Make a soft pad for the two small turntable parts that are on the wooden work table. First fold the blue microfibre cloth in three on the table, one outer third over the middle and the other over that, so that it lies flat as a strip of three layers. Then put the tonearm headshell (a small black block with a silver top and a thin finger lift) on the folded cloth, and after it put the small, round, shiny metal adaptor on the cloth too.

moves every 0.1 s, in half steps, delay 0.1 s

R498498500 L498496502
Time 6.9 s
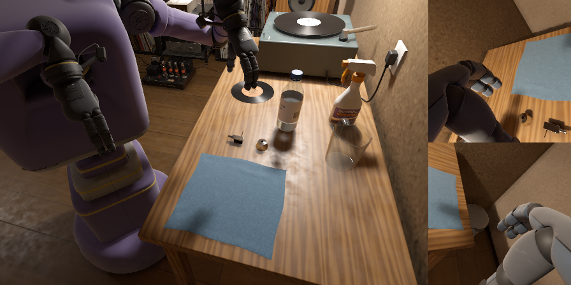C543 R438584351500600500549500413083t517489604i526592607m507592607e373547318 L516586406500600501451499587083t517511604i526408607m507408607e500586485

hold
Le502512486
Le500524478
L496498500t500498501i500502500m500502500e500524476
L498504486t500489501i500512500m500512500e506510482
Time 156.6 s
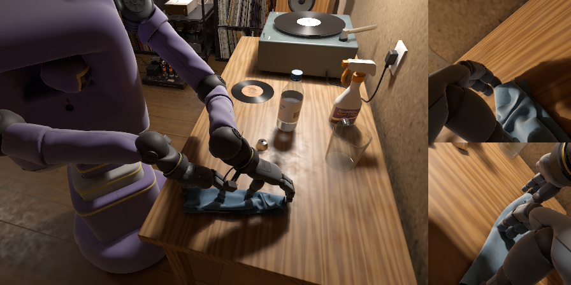C543 R489635348500600500600500496083t517489604i526592607m507592607e393576344 L530637345507600500400507504083t517511604i526408606m507408606e495604421

L498496500
hold
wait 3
R496500500
R496502500
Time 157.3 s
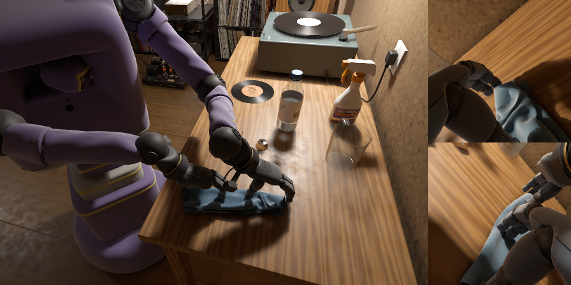C543 R490636348501600500600499496083t517489604i526592607m507592607e393576344 L530637344507600500400507504083t517511604i526408606m507408606e495603421

hold
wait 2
L498496494
L496496486
L496496480
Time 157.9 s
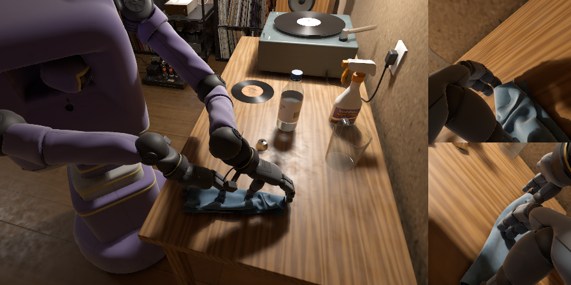C543 R490636348501600500600499496083t517489604i526592607m507592607e393576344 L530637344507600500400507504083t517511604i526408606m507408606e494603420

L496496478
L498496478
L498496478
L498494478
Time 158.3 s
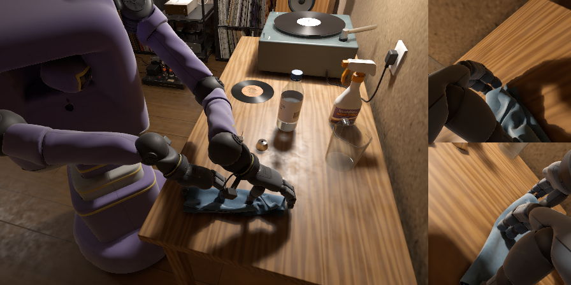C543 R490636348501600500600499496083t517489604i526592607m507592607e393576344 L530637339507600500400507504083t517511604i526408606m507408606e493602415

Ri500501499m500501499 L496494478
L496494480
L498496486
L498496492
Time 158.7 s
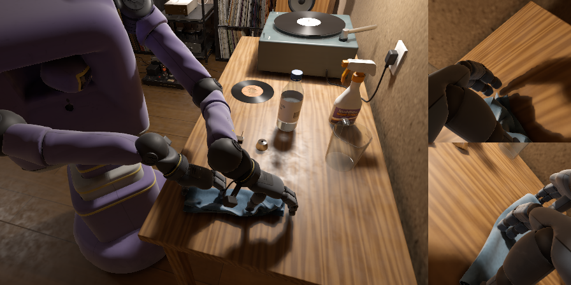C543 R490636348501600500600499496083t517489604i526593606m507593606e393577344 L530637334507600500400507504083t517511604i526408606m507408606e491601411

hold
Ri500500501m500500501
Ri500499501m500499501 L498496502
hold
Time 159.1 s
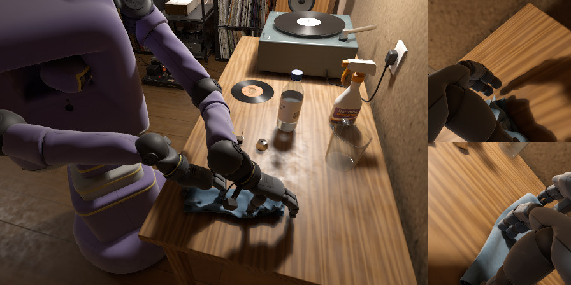C543 R490636348501600500600499496083t517489604i526593606m507593606e393576344 L530637333507600500400507505083t517511604i526408606m507408606e491600410

hold
hold
hold
hold
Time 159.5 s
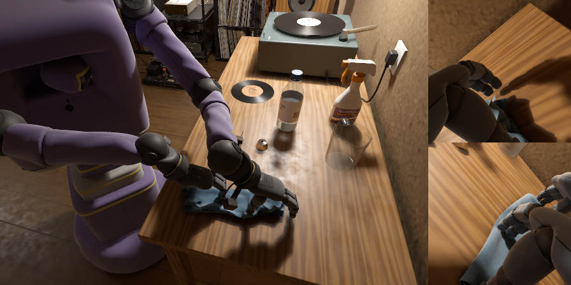C543 R490636348501600500600499496083t517489604i526592607m507592607e393576344 L530637334507600500400507504083t517511604i526408606m507408606e491600410

hold
hold
Ri500499501m500499501
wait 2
L502496494
L508498488
L512498484
L514498484
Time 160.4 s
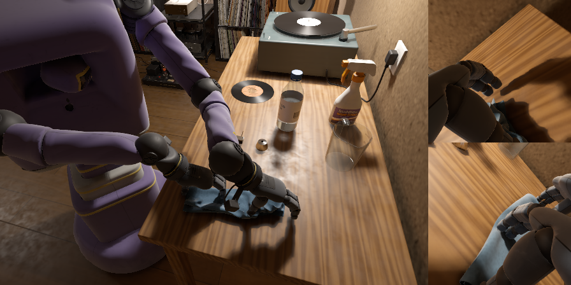C543 R490636348501600500600499496083t517489604i526592607m507592607e393576344 L531637332507600500400507504083t517511604i526408606m507408606e491599408

L516498484
L518498486
Ri500500499m500500499 L520498488
L520498490498500500500
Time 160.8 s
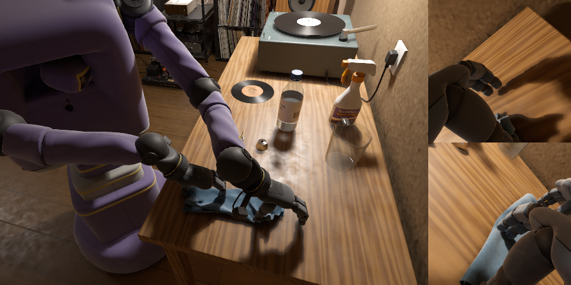C543 R490636348501600500600499496083t517489604i526592607m507592607e393576344 L535637328507600501400507505083t517511604i526408606m507408606e490596403

L518496492
L514496494
hold
hold
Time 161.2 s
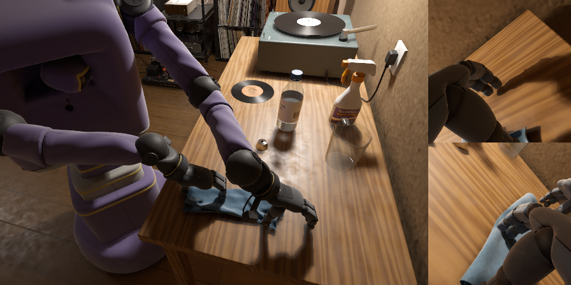C543 R490636348501600500600499496083t517489604i526592606m507592606e393576344 L539638326507600500400507504083t517511604i526408606m507408606e490593401

Ri500499501m500499501
hold
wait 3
L504496500
L508496498
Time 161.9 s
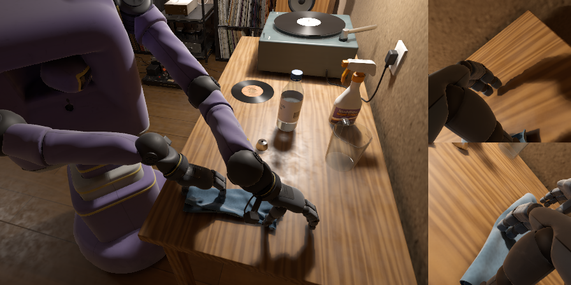C543 R490636348501600500600499496083t517489604i526592607m507592607e393576344 L540638326507600500400507505083t517511604i526408606m507408606e490593401

L512496496
L512498496
L508500496
L504504498
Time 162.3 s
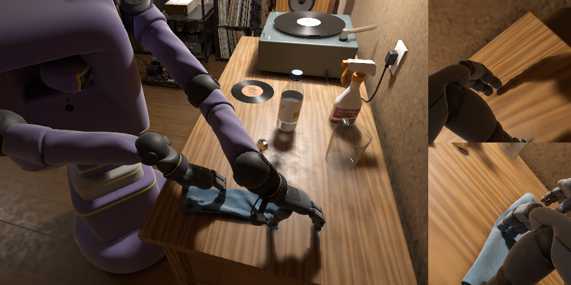C543 R490636348501600500600499496083t517489604i526592607m507592607e393576344 L543638325507600500400507505083t517512604i526408606m507408606e490591399

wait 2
Lt501497501
Lt502497501
hold
L506500502t502496501
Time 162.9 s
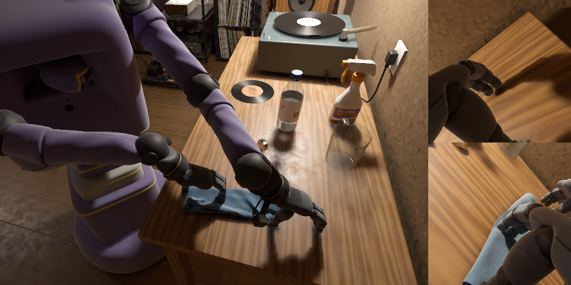C543 R490636348501600500600499496083t517489604i526592607m507592607e393576344 L543638325507600500400507505083t516513603i526408606m507408606e490590398

L514500500t502496502
L520500498
L522498498t502495502
L522498498
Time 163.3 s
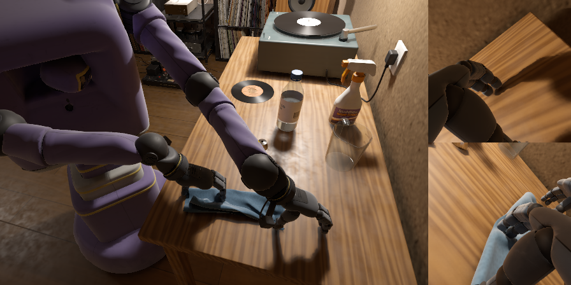C543 R490636348501600500600499496083t517489604i526592607m507592607e393576344 L547638324507600500400507505083t517513604i526408606m507408606e490586395

L522498498t502494502
L524496498t501497501
L516494500t500499500
L506496504500498498500
